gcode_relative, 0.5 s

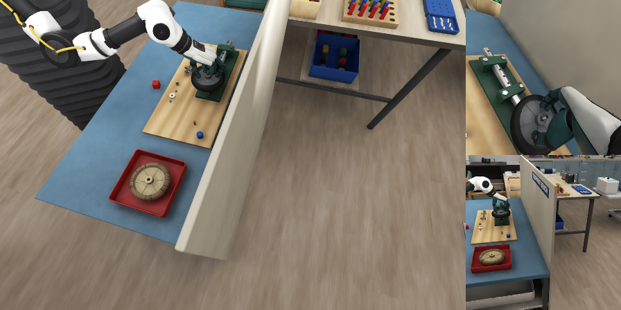R 545 -441 105, 0 0 -100, 99 -15 0, 49, tips 15 15 124, 24 79 125, 7 79 125, -10 41 61, -22 40 55. Base. Camera 465 -1047 647, 12 44 -89, 96 -29 -2

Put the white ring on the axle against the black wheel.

G91 G1 X-1.0 Y-0.1 Z19.1 A0.0 B0.0 C0.0 S46.8
M100 (thumb) -0.1 1.1 0.0
M100 (index) 0.0 -1.9 1.3
M100 (ring) 0.1 0.0 2.3
M100 (little) -0.1 0.0 1.5
